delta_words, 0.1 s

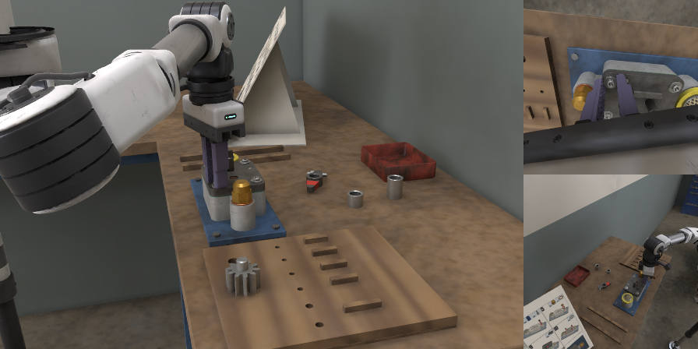R -79 304 785, 0 100 0, -52 0 85, 18. Base. Camera 383, -1 36 93, 100 3 0

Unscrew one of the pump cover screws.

R right 0 cw 26 B500500500
